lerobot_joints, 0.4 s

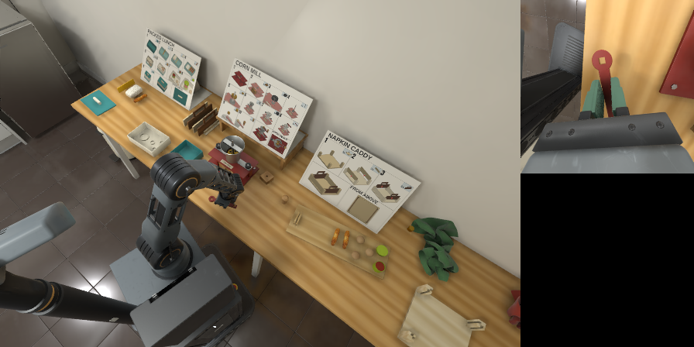R joints 82 19 133 28 40 41, 158 -287 69, 28 19 -94, 56 -83 0, 15. Torso joints 530. Base. Camera -311 -67 1121, 39 -36 -85, -61 -79 5
{"j1.pos": 82.0, "j2.pos": 19.3, "j3.pos": 133.0, "j4.pos": 28.0, "j5.pos": 40.4, "j6.pos": 40.6, "grip.pos": 16, "t1.pos": 530.0, "forward.pos": 0.0, "left.pos": 0.0, "turn_left.pos": 0.0}

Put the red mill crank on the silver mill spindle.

{"j1.pos": 81.9, "j2.pos": 14.7, "j3.pos": 132.5, "j4.pos": 25.5, "j5.pos": 44.9, "j6.pos": 44.0, "grip.pos": 0, "t1.pos": 530.1, "forward.pos": 0.0, "left.pos": 0.0, "turn_left.pos": 0.0}
